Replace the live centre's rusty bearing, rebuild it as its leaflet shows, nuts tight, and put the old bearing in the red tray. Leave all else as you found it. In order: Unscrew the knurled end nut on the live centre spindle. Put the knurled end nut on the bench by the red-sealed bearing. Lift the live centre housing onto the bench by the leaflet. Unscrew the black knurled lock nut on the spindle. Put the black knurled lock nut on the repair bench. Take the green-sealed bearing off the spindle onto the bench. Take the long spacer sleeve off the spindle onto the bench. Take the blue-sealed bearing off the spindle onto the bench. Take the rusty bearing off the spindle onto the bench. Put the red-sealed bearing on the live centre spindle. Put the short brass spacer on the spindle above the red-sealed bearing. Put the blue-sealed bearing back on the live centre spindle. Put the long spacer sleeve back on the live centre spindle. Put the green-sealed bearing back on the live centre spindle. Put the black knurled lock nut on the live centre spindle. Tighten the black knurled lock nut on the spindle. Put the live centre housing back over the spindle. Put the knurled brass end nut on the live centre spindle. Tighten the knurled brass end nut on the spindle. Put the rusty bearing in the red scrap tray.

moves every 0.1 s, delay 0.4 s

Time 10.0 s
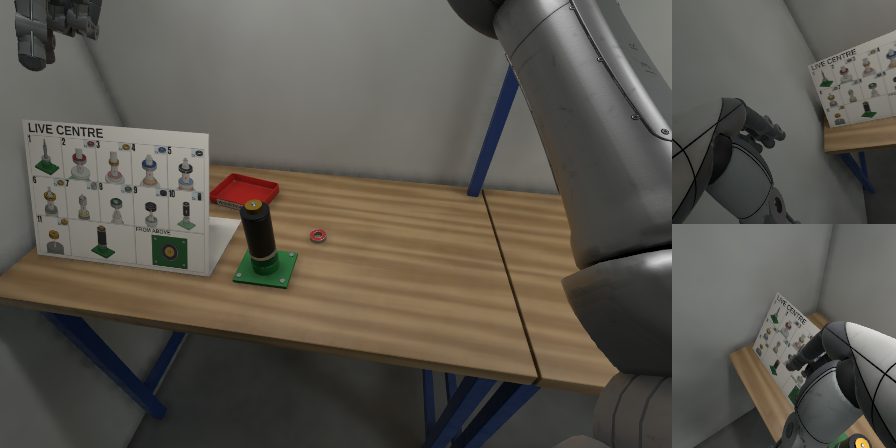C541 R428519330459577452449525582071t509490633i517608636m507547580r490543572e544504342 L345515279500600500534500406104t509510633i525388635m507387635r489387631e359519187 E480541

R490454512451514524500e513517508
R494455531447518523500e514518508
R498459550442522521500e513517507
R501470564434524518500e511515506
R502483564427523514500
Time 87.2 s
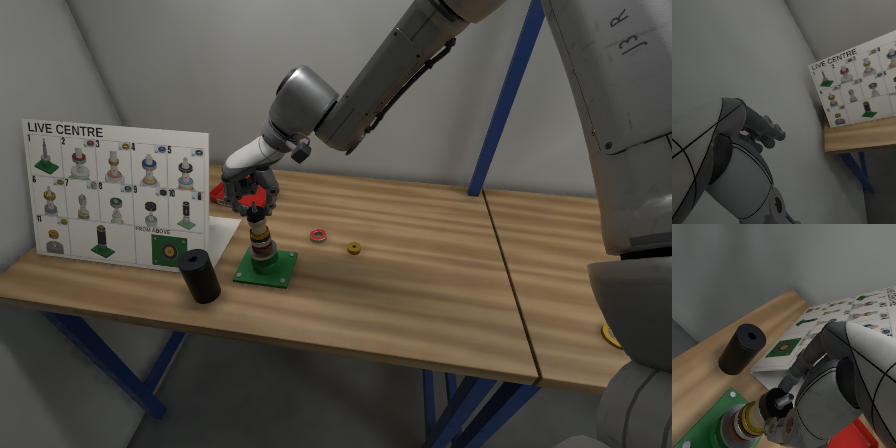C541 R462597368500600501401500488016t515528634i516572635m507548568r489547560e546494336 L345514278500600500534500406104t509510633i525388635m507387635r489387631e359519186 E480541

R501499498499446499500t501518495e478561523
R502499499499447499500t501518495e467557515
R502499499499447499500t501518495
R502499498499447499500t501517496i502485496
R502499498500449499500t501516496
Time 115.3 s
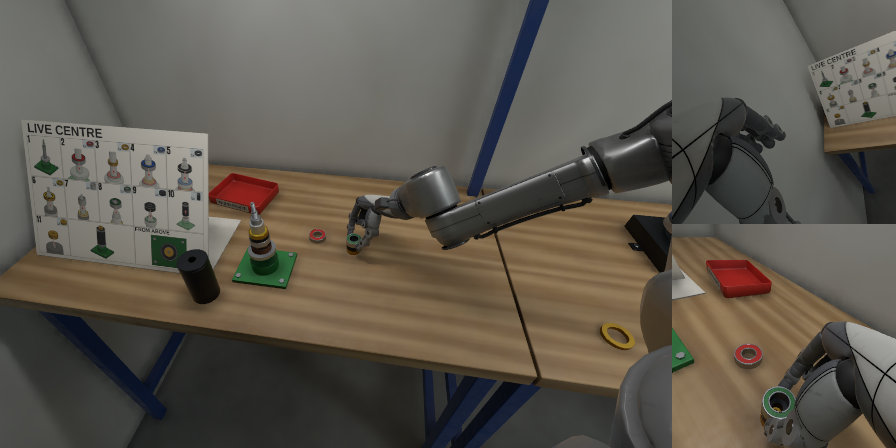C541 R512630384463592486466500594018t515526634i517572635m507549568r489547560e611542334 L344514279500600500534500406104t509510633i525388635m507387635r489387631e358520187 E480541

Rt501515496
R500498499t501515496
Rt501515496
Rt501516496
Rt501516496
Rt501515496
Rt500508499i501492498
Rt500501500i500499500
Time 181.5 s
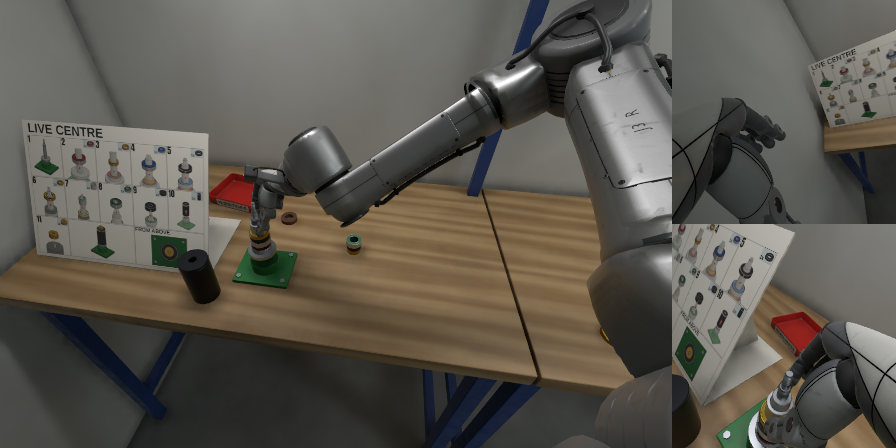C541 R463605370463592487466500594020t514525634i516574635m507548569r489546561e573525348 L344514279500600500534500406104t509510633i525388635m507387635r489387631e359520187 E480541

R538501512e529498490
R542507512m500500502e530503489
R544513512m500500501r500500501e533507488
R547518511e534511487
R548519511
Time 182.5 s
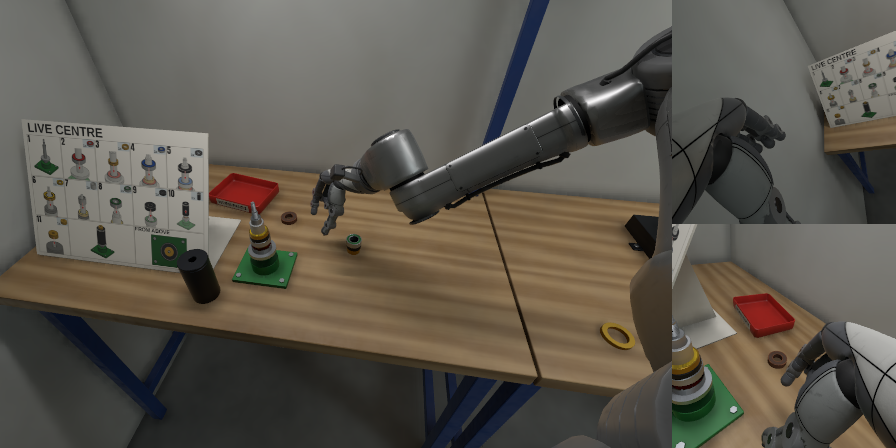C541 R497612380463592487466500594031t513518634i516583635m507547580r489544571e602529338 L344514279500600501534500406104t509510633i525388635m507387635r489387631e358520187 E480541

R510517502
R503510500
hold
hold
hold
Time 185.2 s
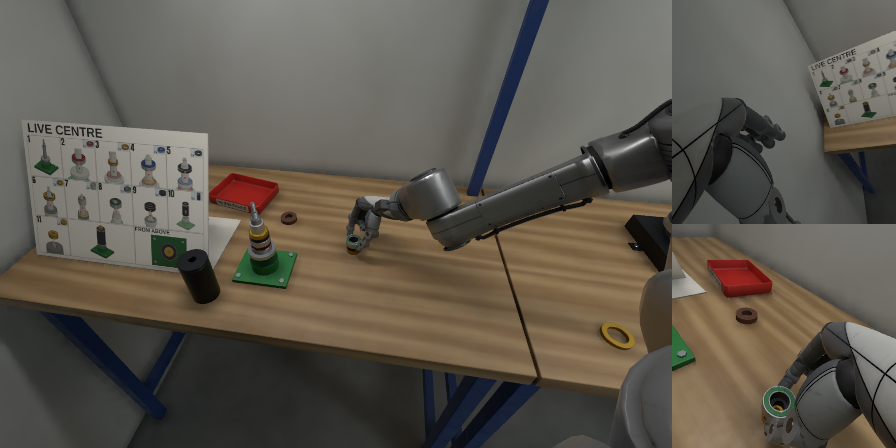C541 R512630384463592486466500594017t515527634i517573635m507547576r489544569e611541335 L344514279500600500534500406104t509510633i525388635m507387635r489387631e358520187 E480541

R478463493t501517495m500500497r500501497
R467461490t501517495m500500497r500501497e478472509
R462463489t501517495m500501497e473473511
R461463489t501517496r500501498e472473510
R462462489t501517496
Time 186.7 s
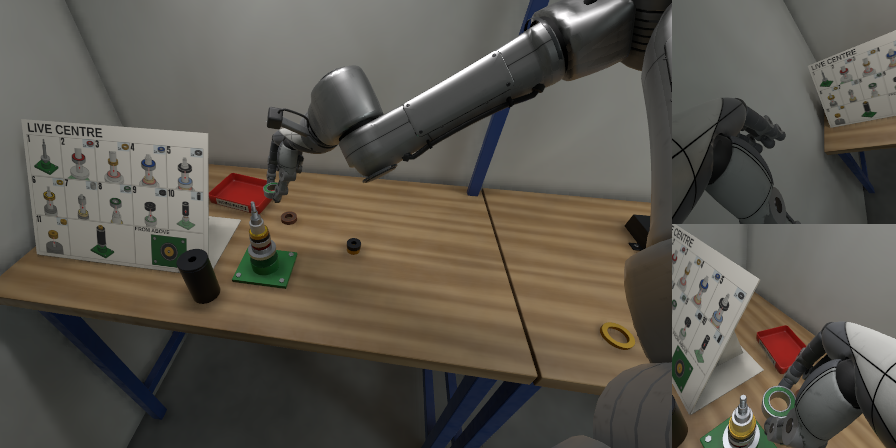C541 R468585372463592486466500594017t515527634i517573635m507548568r489546560e577508341 L344514279500600500534500406104t509510633i525388635m507387635r489387631e359519187 E480541

R502509499t501517496
Rt501517496
Rt501517496
Rt501517496
Rt501518495
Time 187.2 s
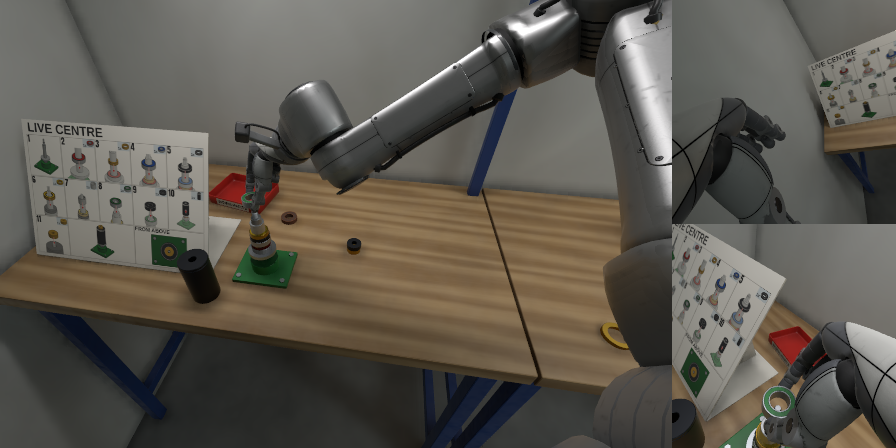C541 R462591370463592487466500594017t515527634i517573635m507548568r489546560e574513344 L345514279500600500534500406104t509510633i525388635m507387635r489387631e359519187 E480541

R503500499t501518495
R502502498500501500500t501518495
R501504498t501517496
R501505499t501517496
R502505500t501517496
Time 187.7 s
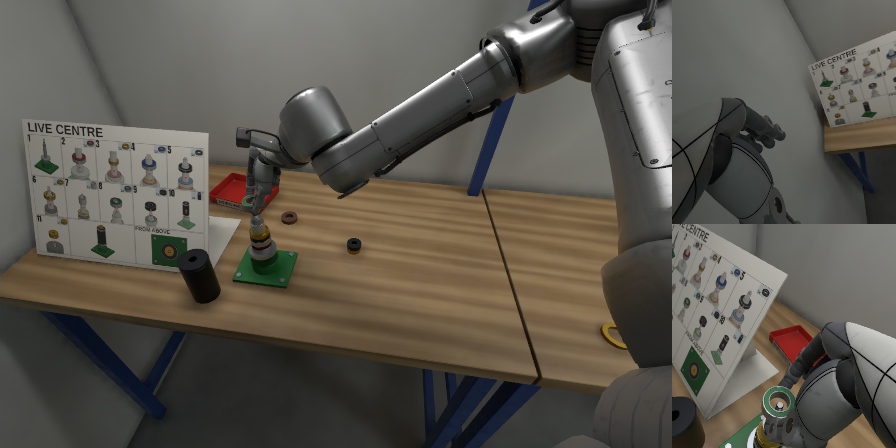C541 R462592370463592487466500594017t515527634i517573635m507548568r489546560e574514345 L344514279500600501534500406104t509510633i525388635m507387635r489387631e359519187 E480541

R502505499t501517496
R502505499t501518495
R502505499t501518495
R501506499t501518495
R501506499t501517496
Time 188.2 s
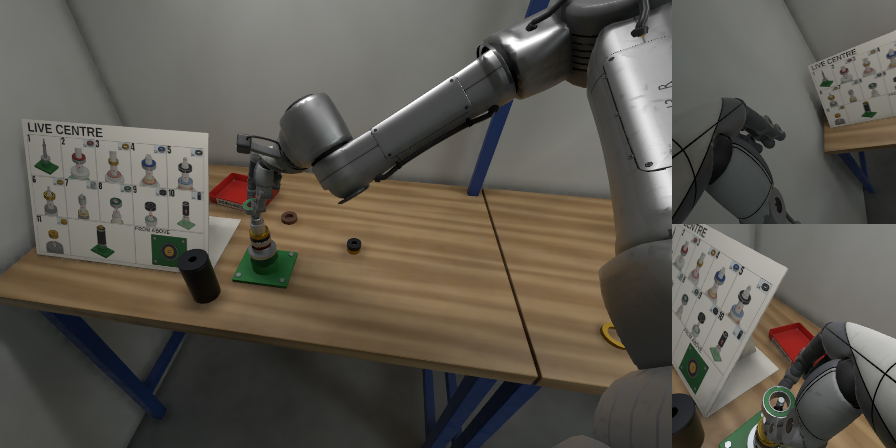C541 R463595370463592487466500594017t515527634i517573635m507548568r489546560e574516346 L344514279500600501534500406104t509510633i525388635m507387635r489387631e359519187 E480541

R501505499t501517496
R501505499t501517496
R501505499t501517495
R502506499t501518495e497503502
R501506499t501518496
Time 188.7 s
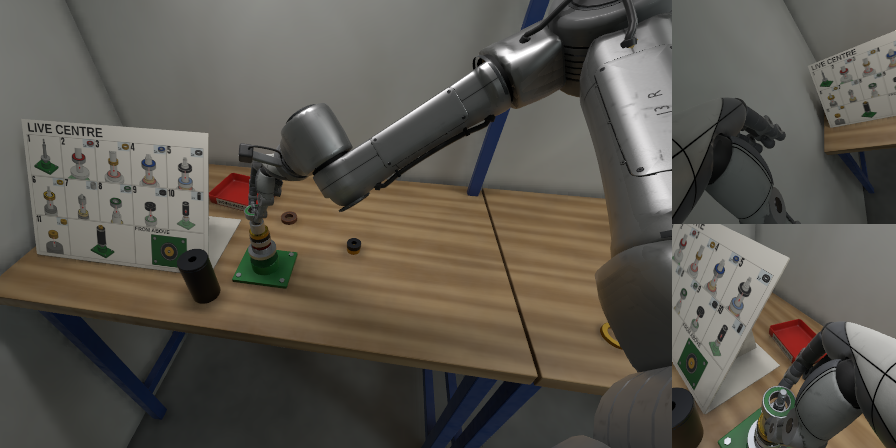C541 R463598370463592487466500594017t515527634i517573635m507548568r489546560e574519347 L344514279500600501534500406104t509510633i525388635m507387635r489387631e359519187 E480541

R501505499t501517496
R501504499t501517496
Rt501517495
Rt501517495
Rt501517496
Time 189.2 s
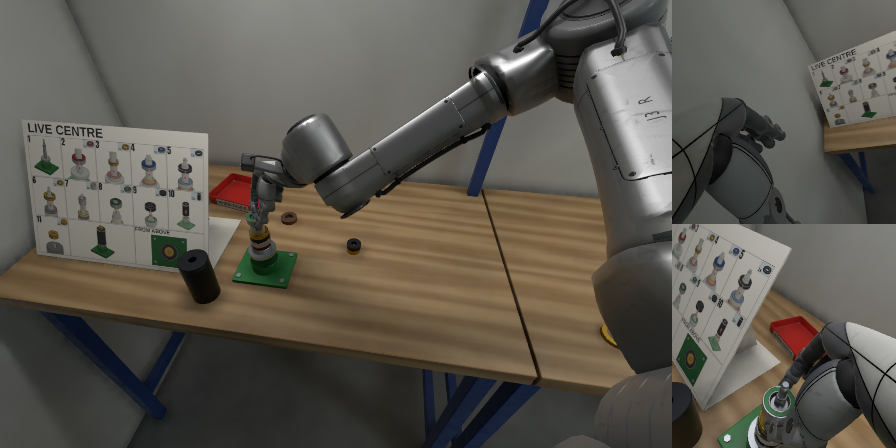C541 R463602369463592487466500594017t515527634i517573635m507548568r489546560e573521348 L344514279500600501534500406104t509510633i525388635m507387635r489387631e358520187 E480541

Rt501517496
Rt500509498i501491498
Rt500501500i500500501
Rt500499500i500501500
R501499500
Rt500499500i500500499
R502498500t500499500i500501500
R502496499t499496500i500505500m500500501r500500501
R501494499t499492500i500509500m500499506r500498505
R505493500t499494500r500499506
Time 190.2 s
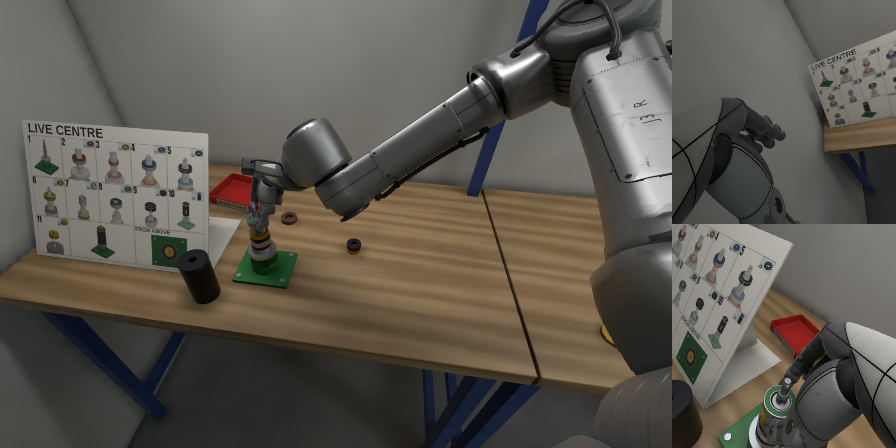C541 R463602369463592487466500594020t514525634i516575635m507548568r489546560e573522348 L344515279500600500534500406104t509510633i525388635m507387635r489387631e359520187 E480541

R514494504m500500507r500499506
R526497508m500500506r500499506
R536499512501500498500m500500505e525495491
R541506513502500495500r500499503e524493490
R542514513503500492500e517496492
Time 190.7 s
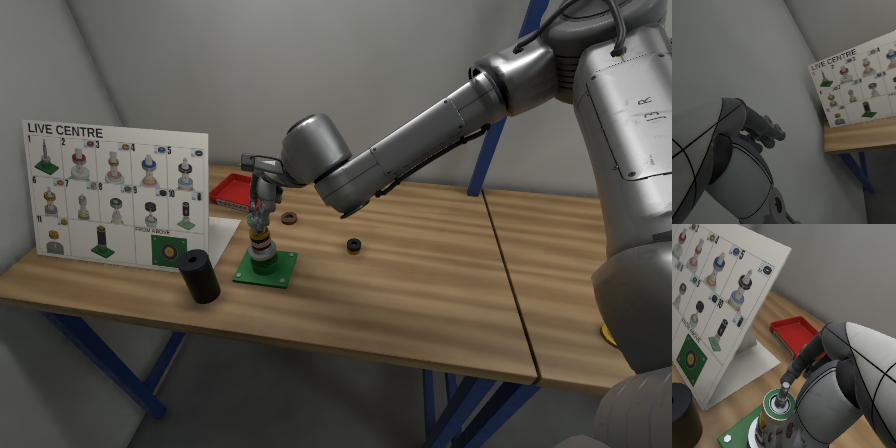C541 R464600370463592487466500594031t513518634i516583635m507547574r489545565e576520347 L344515279500600501534500406104t509510633i525388635m507387635r489387631e359520187 E480541

R542522511504500489500m500500501
R542525510504500487500
R543526510504500487500
R543527510505500487500e508502498
R542527509505500487500e506504499
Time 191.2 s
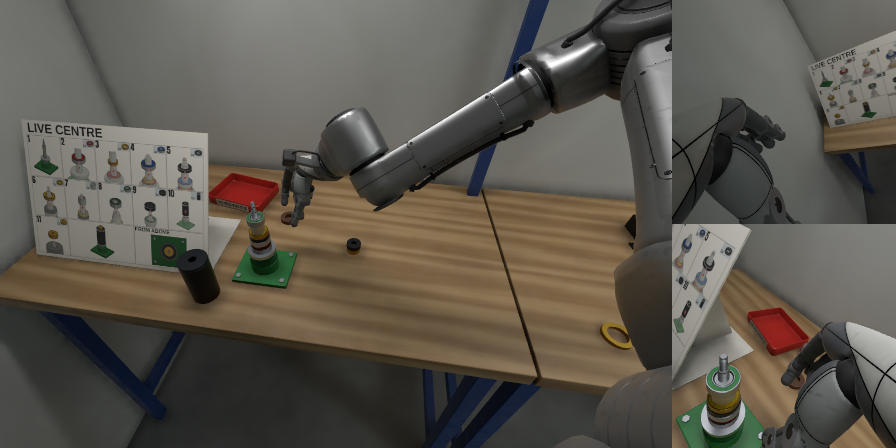C541 R482603376471595490466499594032t513518634i516584635m507547579r489543571e587518342 L344514279500600501534500406104t509510633i525388635m507387635r489387631e358519187 E480541

R538527508504500488500e508513501
R529526505503500491500e510520502
R517523502502500495500e504520504
R508516500501500498500
R503507500
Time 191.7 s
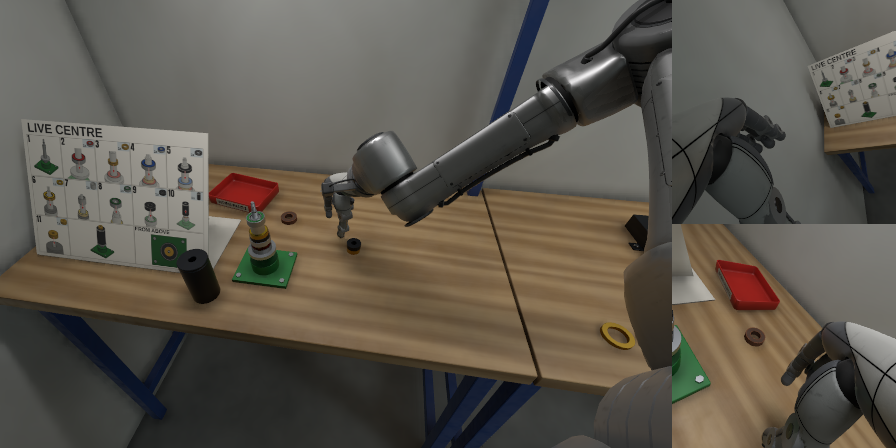C541 R504618382493600498466500594032t513518634i516584635m507547580r489543571e592522341 L344514279500600501534500406104t509510633i525388635m507387635r489387631e358519187 E480541

hold
hold
hold
R502506499
R503512499
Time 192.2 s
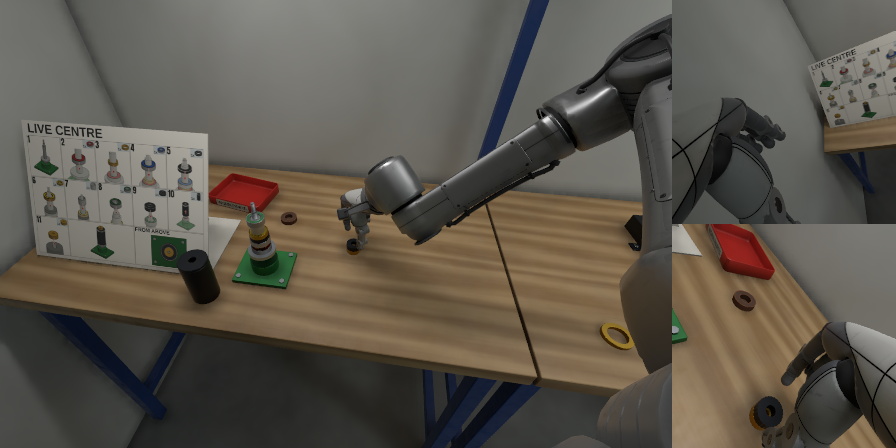C541 R511627383500600500466500594032t513518634i516584635m507547580r489543571e594528342 L344514279500600500534500406104t509510633i525388635m507387635r489387631e358520187 E480541

R503515499
R502513500
R501508499
hold
R501499499
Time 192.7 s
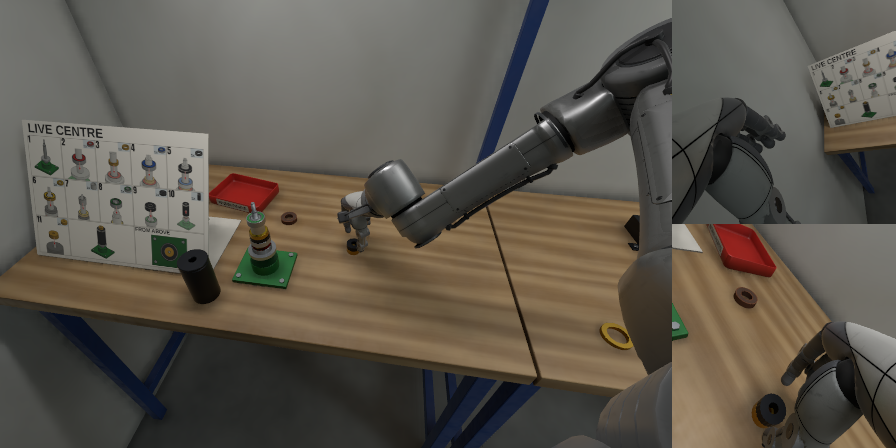C541 R511630383500600500466500594032t513518634i516584635m507547580r489543571e594531343 L344514279500600501534500406104t509510633i525388635m507387635r489387631e358520187 E480541

hold
hold
Re506511499
Re513524497
Re516531496
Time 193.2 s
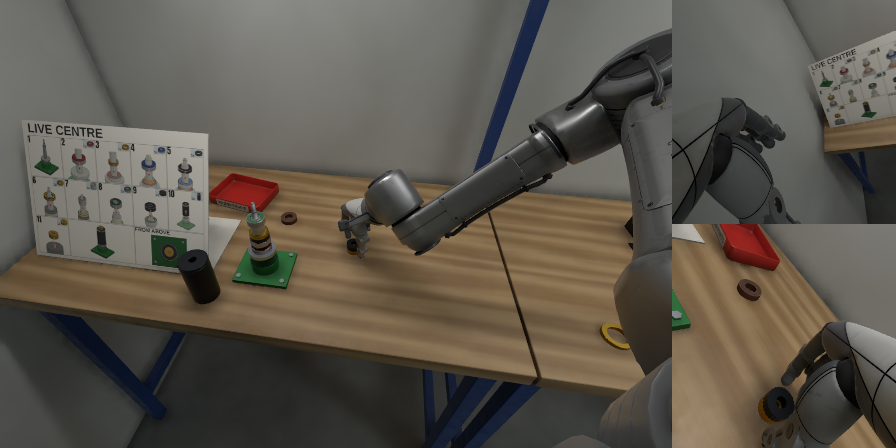C541 R512633383500600500466500594032t513518634i516584635m507547580r489543571e594533343 L344514279500600501534500406104t509510633i525388635m507387635r489387631e358520187 E480541

Re516533495
Re513533495
R500500499e512536495
Re510535494
Re509537493
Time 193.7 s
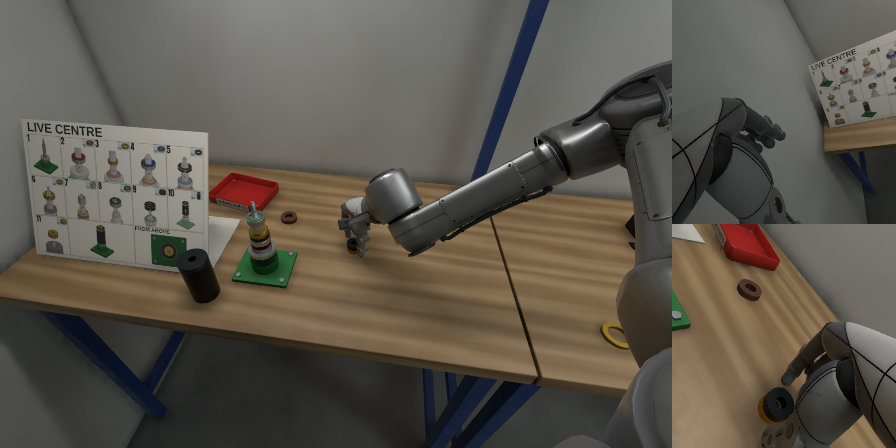C541 R511632383500600500466500594032t513518634i516584635m507547580r489543571e600543341 L344514279500600501534500406104t509510633i525388635m507387635r489387631e359519187 E480541

Re508536492
Re506540491
R501500500t501503500i500497500e503532493
R501501500t501506500i500493500e499518497
Rt502509500i500490500
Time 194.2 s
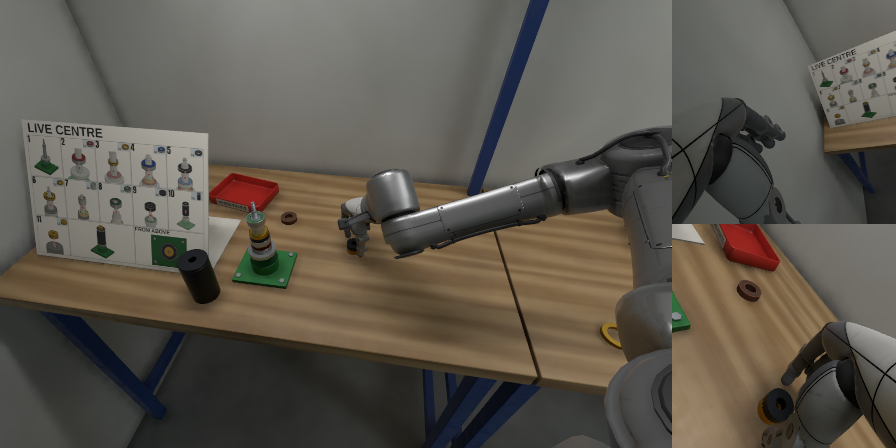C541 R511633383500600500466500594032t513518634i516584635m507547580r489543571e606561338 L344514279500600501534500406104t509510633i525388635m507387635r489387631e358520187 E480541

R501500500t502510500i500490500
Rt502509500i500495500
Rt500498500
Rt500503499i501494499m500500499
Rt501510497i502487496m500500496r500500497
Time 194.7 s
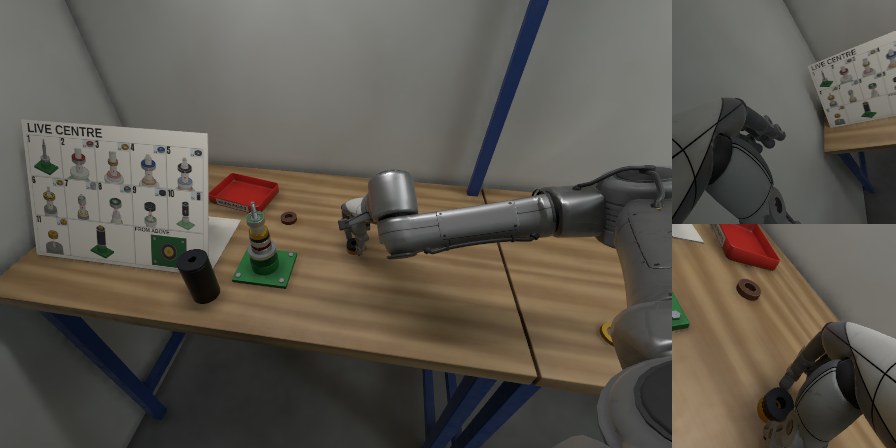C541 R511633384500600500466500594018t515526634i516574635m507547580r489543571e607569336 L344514279500600500534500406104t509510633i525388635m507387635r489387631e358519187 E480541

Rt501517496i502483495
Rt501516496m500500497r500500497
R501498499t501517496m500500497r500500497
R501497499t501517496m500500497r500500497
R501492499t501517496m500500497r500500497
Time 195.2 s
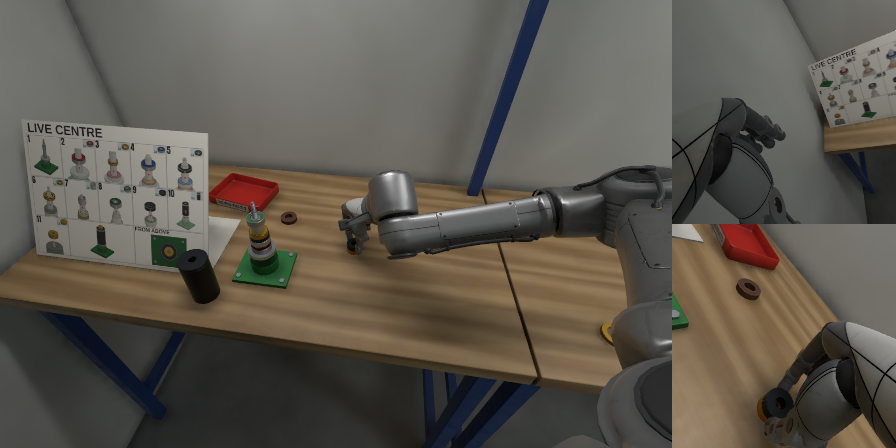C541 R512633384500600500466500594016t515527634i517571635m507547577r489543569e607569336 L344514279500600500534500406104t509510633i525388635m507387635r489387631e358519187 E480541

R501484499t501517496m500500497r500501497
R497476498500491499500t501517496m500500497r500501497
R489470495500477499500t501516496m500500497r500501497
R482468494500465500500t501516496m500500497r500501498
R479469493500457501500t501516496m500501498
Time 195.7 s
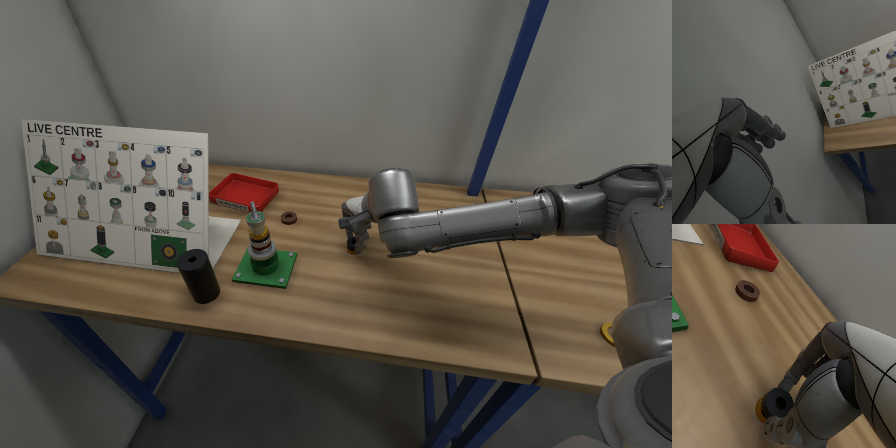C541 R512630384499600500466499594016t515528634i517571635m507547572r489544564e607567336 L344514279500600500534500406104t509510633i525388635m507387635r489387631e358519187 E480541

R477471493499453501500t501516496m500501498r500502499
R476472493499453501500t501516496
R474471493500453501500t501516496
R473470492500452500500t501516496
R473470492499452500500t501516496
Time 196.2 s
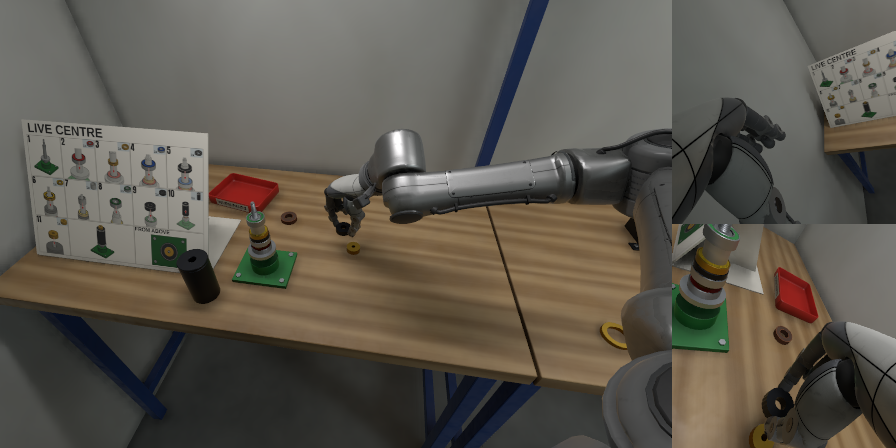C541 R503616381501600500418500557016t515528634i516571635m507548568r489546561e607553338 L344514279500600501534500406104t509510633i525388635m507387635r489387631e358519187 E480541

R473470491499452500500t501516496
R473471491499452501500t501516496
R473471490498451500500t501516496
R473471489498451500500t501516496e431499518
R474472489499452499500t501516496e428493513
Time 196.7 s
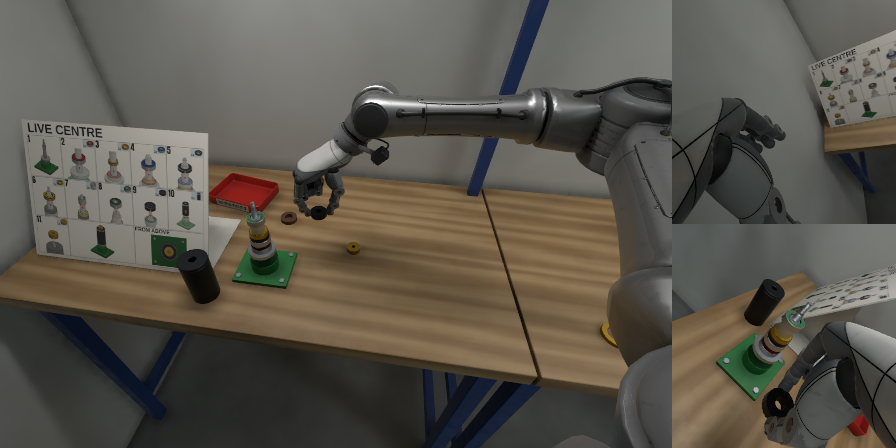C541 R489601377500600501403501477016t515528634i516571635m507549567r489547560e591545346 L344514279500600500534500406104t509510633i525388635m507387635r489387631e359519187 E480541

R473474490500452499500t501516496e423492508
R472479489500452499500t501516496e420490502
R471487489500453499500t501517496e420490496
R471494489500456499500t501517496e424481489
R477502491500466499500t501516496e437479488
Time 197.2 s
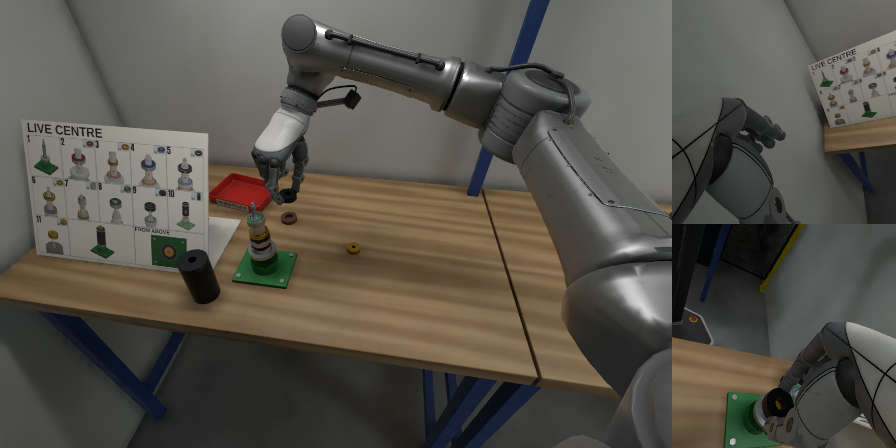C541 R476588372499600500453500412016t515528634i516571635m507549567r489547560e559544353 L344515278500600501534501406104t509510633i525388635m507387635r489387631e358520187 E480541

R488510495500480499500t501516496e461486490
R497512498t500516496e481496495
Rt500516496e491499498
R502501499501500500500t500516496
Rt500516496
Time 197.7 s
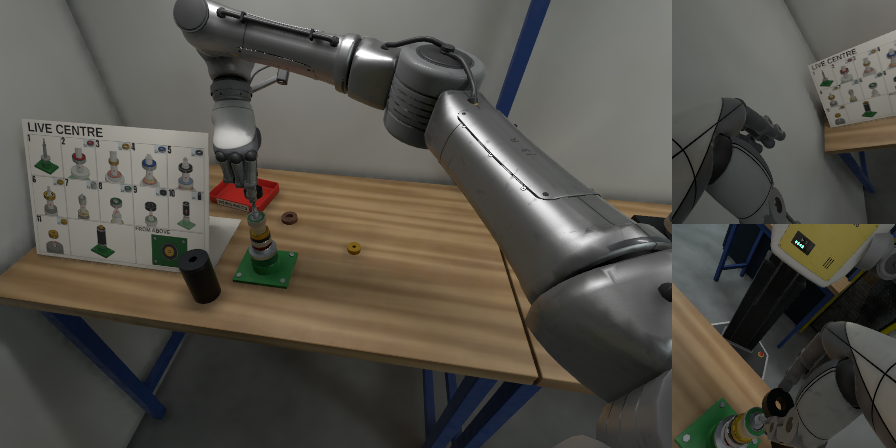C541 R464586368500600499517499401016t515528634i516571635m507549567r489547560e530536350 L345515278500600500534500406104t509510633i525388635m507387635r489387631e359519187 E480541

Rt500516495
R501499499t500517495
R501500500t500516496
R501502500t500516496
R501504499t500516496
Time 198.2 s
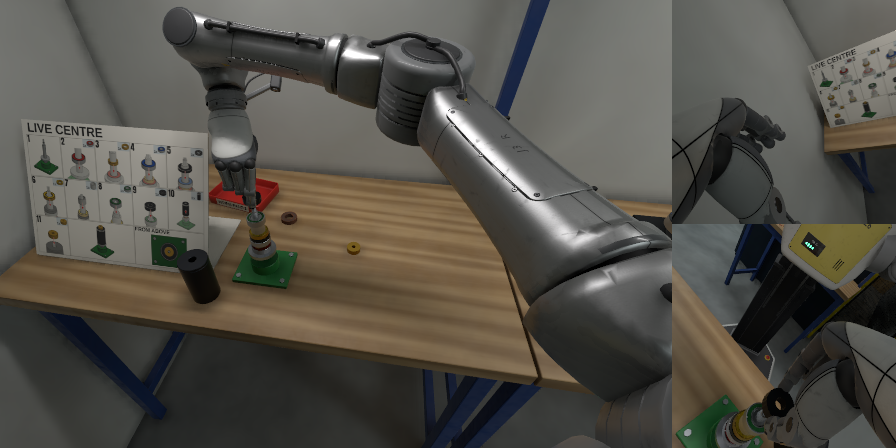C541 R463588368500600500518500402016t515528634i516571635m507549567r489547560e528535349 L345514278500600501534500406104t509510633i525388635m507387635r489387631e359520187 E480541

R501505499t500516496
R501505498t500516496
R502505498t500516496
R502505499t500516496
R502505500t500516496
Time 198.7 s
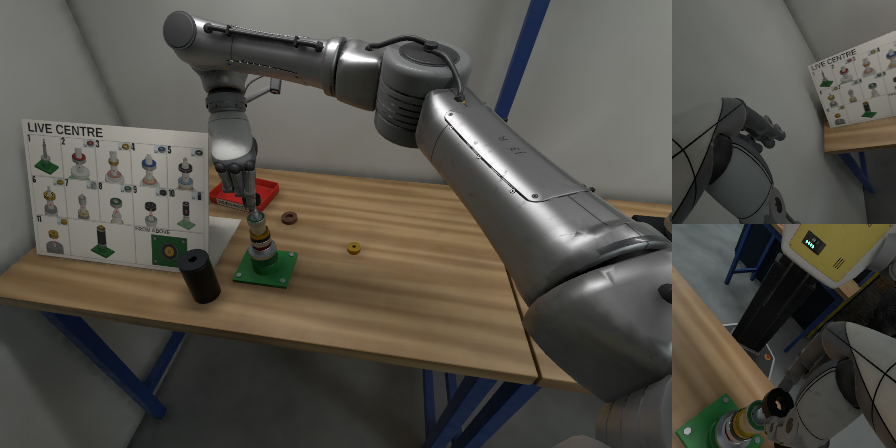C541 R463590368500600499518499402016t515528634i516571635m507549567r489547560e528536349 L345514278500600500534500406104t509510633i525388635m507387635r489387631e359519187 E480541

R502505500t500516496
R502505500t500516496
R502505499t500516496
R502504499t500516496
R502504499t500516496
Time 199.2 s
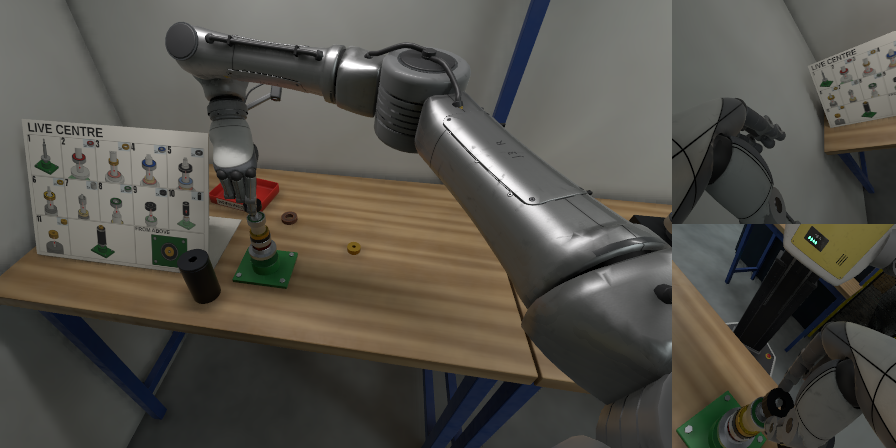C541 R463593368500600500518500402016t515528634i516571635m507549567r489547560e528538349 L345514278500600501534500406104t509510633i525388635m507387635r489387631e359519187 E480541

R502505499t500516496
R502506499t500516496
R502504499t500516496
Rt500516496
Rt500516496
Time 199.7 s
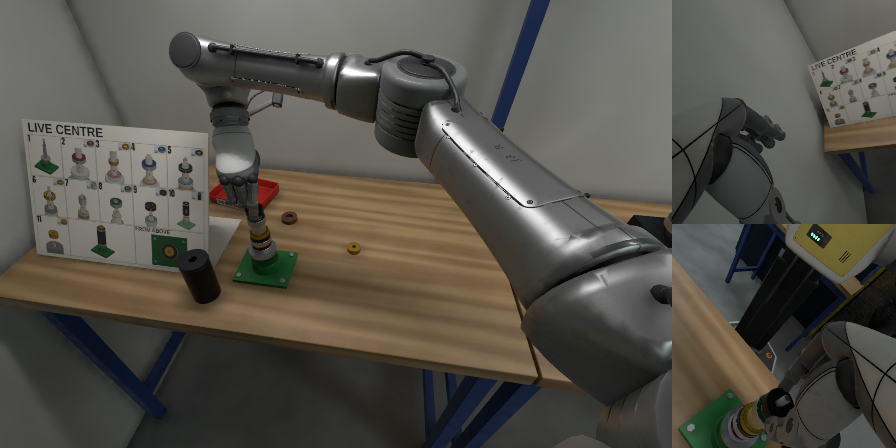C541 R463596368500600500518500402016t515528634i516571635m507549567r489547560e528540350 L345514278500600501534500406104t509510633i525388635m507387635r489387631e359519187 E480541

Rt500516496
Rt500516496
R502501499500504500500t500516496
R501501499500511500500t500516496
R501501500500521500500t500516496e514498503
R501501500500531500500t500516496
R501501500500541500500t500516496
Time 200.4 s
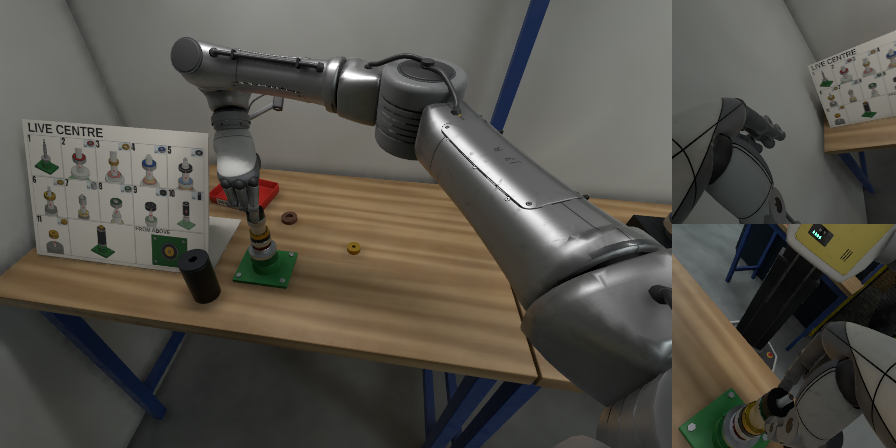C541 R463597368500600500517500402016t515528634i516571635m507549567r489547560e529540350 L345514279500600501534500406104t509510633i525388635m507387635r489387631e359519187 E480541

R502501500500550501500t500516496e551494506
R502501500500556501500t500516496e557485502
R502501500500558501500t500516496
R502501500500557502500t500516496e549471493
R502501501501554502500t500516496
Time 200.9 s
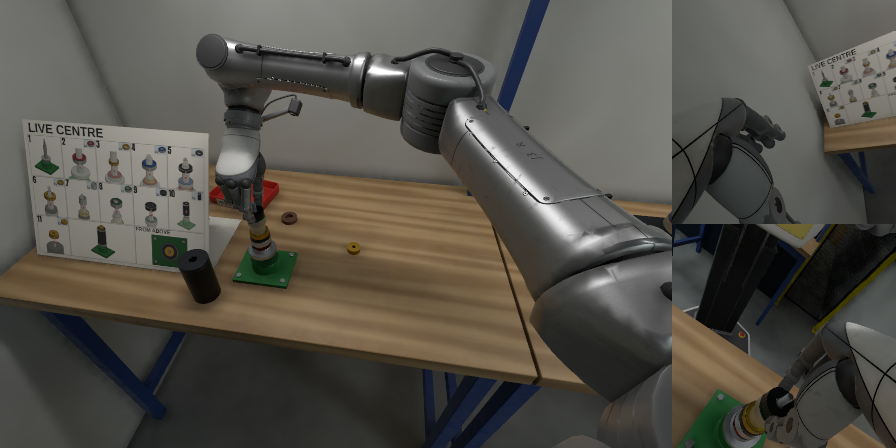C541 R463597368501600500467501406016t515528634i517572635m507549567r489547560e545538353 L345514279500600501534501406104t509510633i525388635m507387635r489387631e359520187 E480541

R502501501501550502500t500516496
R502501500500540502500t500516496i502484496e505455485
R501501500500532502500t500516496
R502501500501528501500t500516496e488463486
R502501499500528500500t500516496e499488495
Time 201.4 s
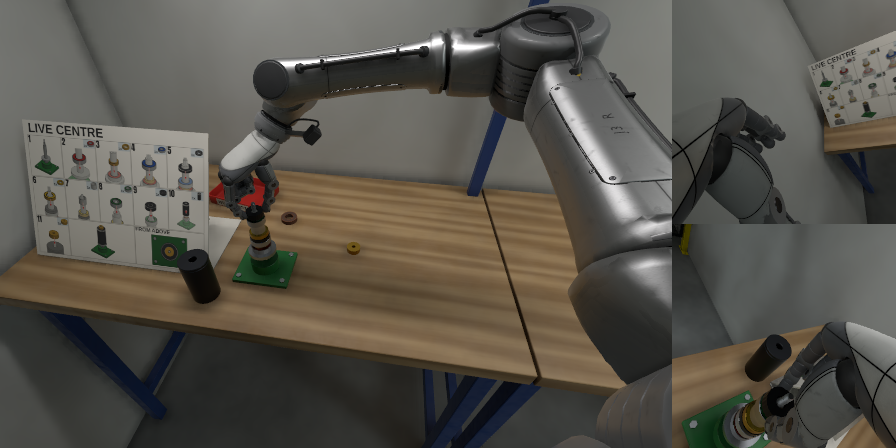C541 R462597369502600500403502475016t515528634i517572635m507548567r489547560e565521349 L344514279500600501534500406104t509510633i525388635m507387635r489387631e358520187 E480541

R502502498500534500500t500517496e513520507
R503501499500541501500t500517496
R503501500501547502500t500516496
R502501499501552501500t499516496
R501501499501556500500t500515495e461501504
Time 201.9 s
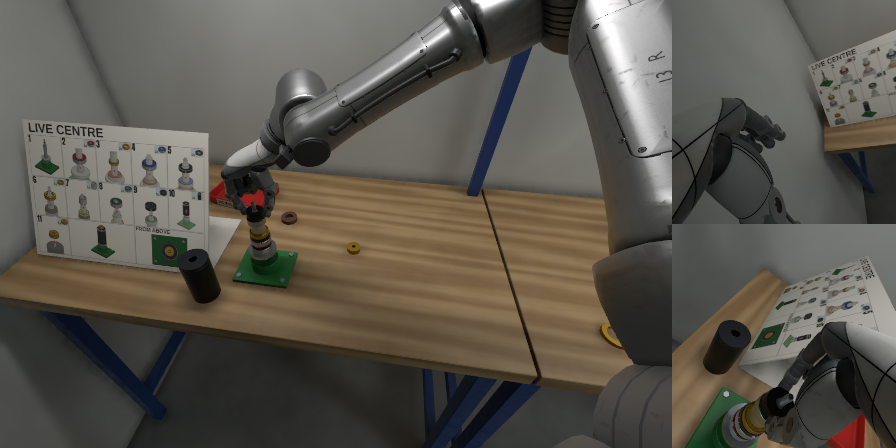C541 R462597369501600499405501531016t515528634i517571635m507548567r489547560e566510345 L344514279500600501534500406104t509510633i525388635m507387635r489387631e359519187 E480541

R501501499501558499500t499515495
R502501499501558499500t500516496e443494498
R502501499501558499500t499516496
R502501499501559499500t500516496e441499492
R502501499500559498500t500517496e441498488
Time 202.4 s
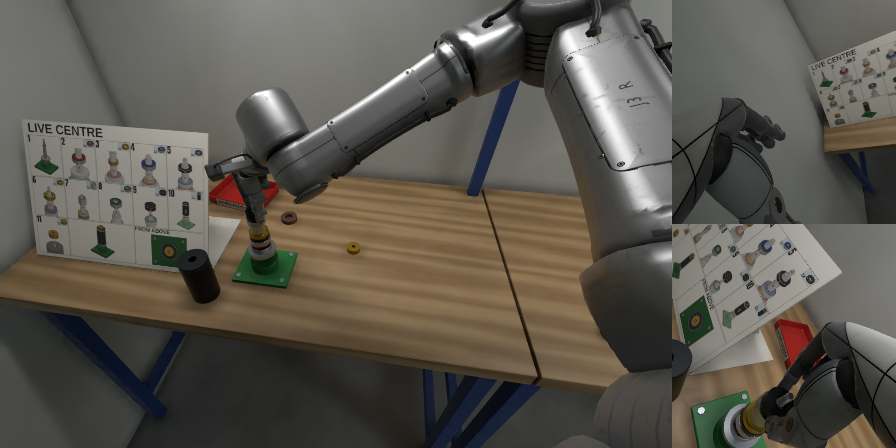C541 R462597369499600500464500593016t515528634i517572635m507548567r489547560e555514348 L344514279500600501534500406104t509510633i525388635m507387635r489387631e359519187 E480541

R502500498500558498500t500517496
R502501498500558498500t500517496i502486496e447500484
R502502498500557498500t500517496e444491475
R502501498500557499500t500517496e443486468
R501500498500548499500t500517496e446490467
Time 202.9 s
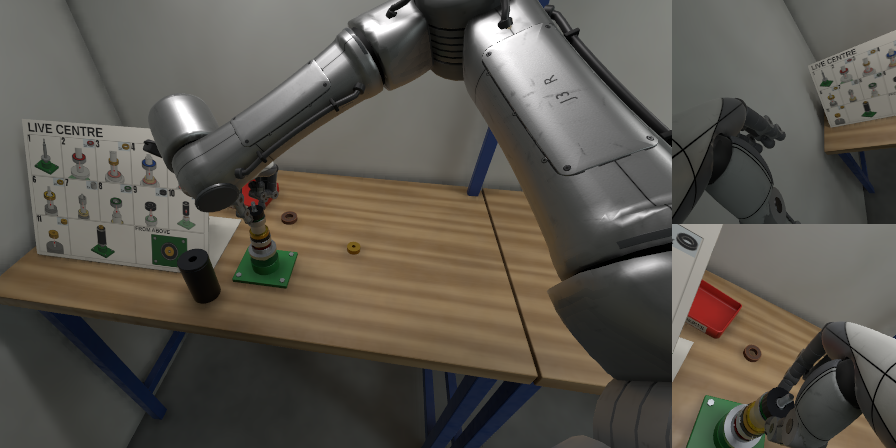C541 R463597370499600500562501579016t515527634i517571635m507549567r489547560e529513344 L345514279500600500534500406104t509510633i525388635m507387635r489387631e359519187 E480541

R501500499500527499500t500517496e465496477
R501500499500509500500t500517495
Rt500517496i502485496
Rt500516496
Rt500510498i501491498
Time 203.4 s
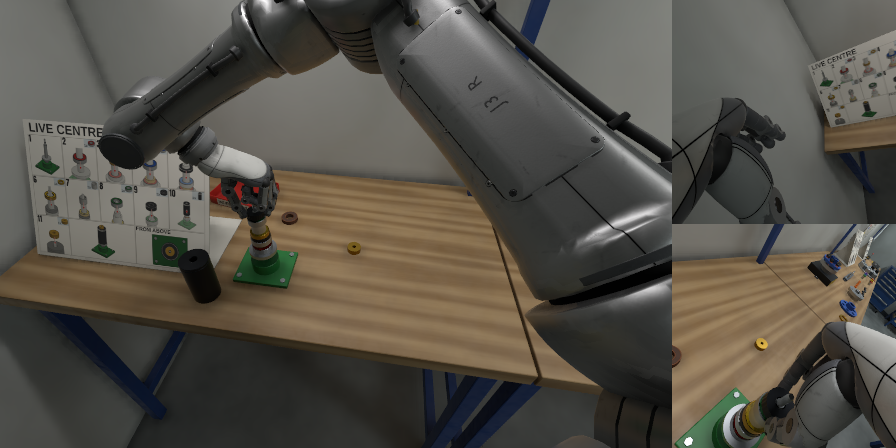C541 R464598369500600500600500499016t515528634i517571635m507548567r489547560e506507331 L345514279500600500534500406104t509510633i525388635m507387635r489387631e359519187 E480541

R501501499500498499500t500502500i500499500
R501500499500494500500t500499500i500501500
R501499500500490500500
R501498500500483500500t500499500i500500499
R501498500500473500500t500499500i500500499
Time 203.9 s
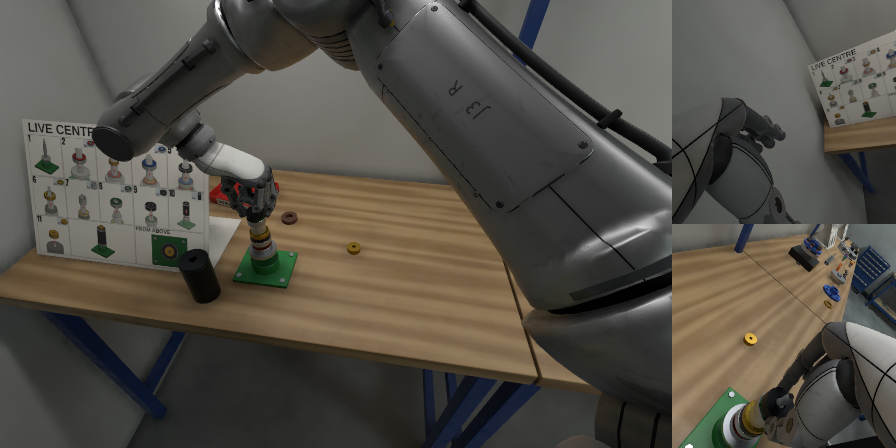C541 R464597369500600500600500496017t515527634i517572635m507548567r489547560e505507330 L345514279500600501534500406104t509510633i525388635m507387635r489387631e359519187 E480541

R501498499501463500500t499496500i500503500
R502498499501452501500t499496500i500505501m500499505r500498504e520477498
R502498499500446501500i500505500m500498508r500497507
R503499499500443500500t500499500m500498508r500497507
R502499499500442501500m499500507r500499506e542485508
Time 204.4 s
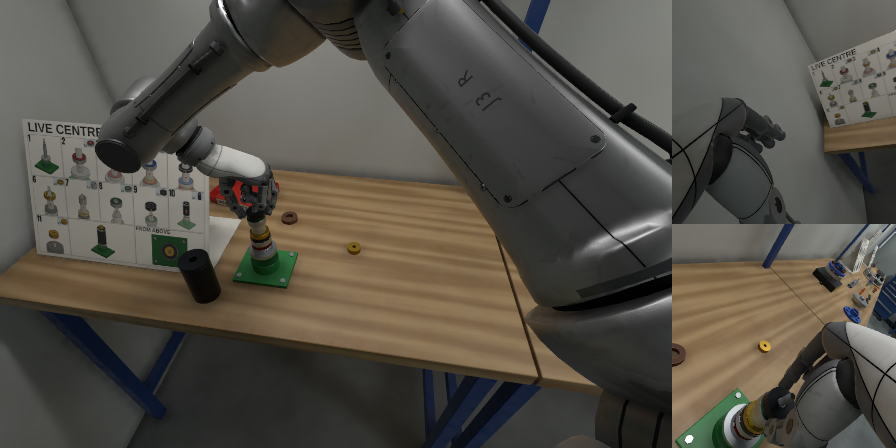C541 R463597369501600500596499528020t514525634i517575635m507548567r489547560e509502329 L345514279500600500534500406104t509510633i525388635m507387635r489387631e359519187 E480541

R502500499500442501500r500500504
R502499499499442501500m500501503
R502500498499443501500
R502499499499443502500m500500501r500500501e565521523
R503500500499442502500
